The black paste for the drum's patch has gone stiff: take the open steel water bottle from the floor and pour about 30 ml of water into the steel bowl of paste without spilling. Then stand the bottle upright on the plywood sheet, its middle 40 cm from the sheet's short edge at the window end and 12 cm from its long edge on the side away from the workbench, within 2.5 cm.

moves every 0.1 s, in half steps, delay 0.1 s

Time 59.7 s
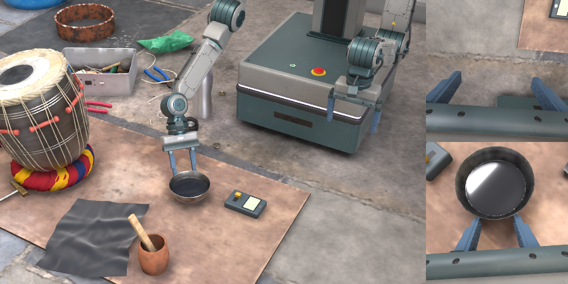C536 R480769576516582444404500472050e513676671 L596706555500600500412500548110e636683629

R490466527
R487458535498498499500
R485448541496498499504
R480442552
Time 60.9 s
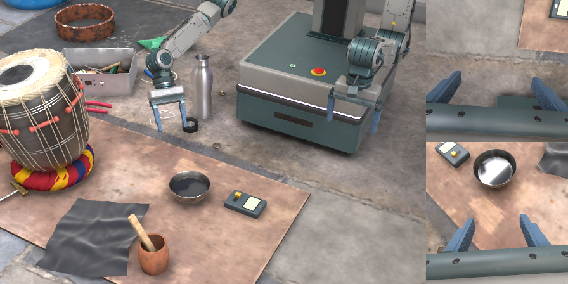C536 R470743604522577440406500466070e506679710 L596706555500600500412500548110e636683629

R469452588485486494506
R469458588484484491500
R471462592484482491505
R473466594483482490500
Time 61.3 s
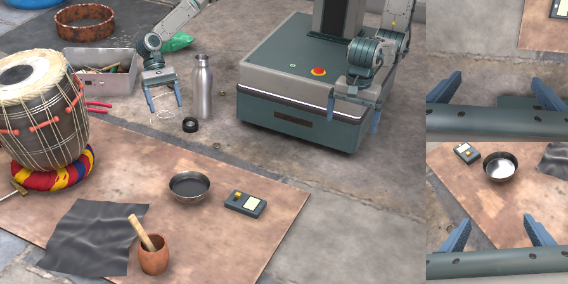C536 R464734620530571436409500458082e497672727 L596706555500600500412500548110e636683629

R475468597481482492505
R478472600483480490500
R483474603481480489506
R489478605482480487500
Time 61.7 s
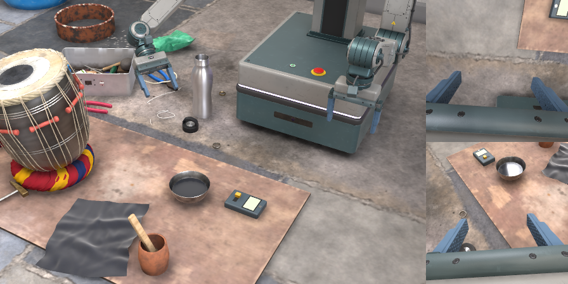C536 R459729637541562433415500448092e488662741 L596706555500600500412500548110e636683629

R495482607482480487505
R502488604482480487500
R507494603483480486506
R519498602485482487500
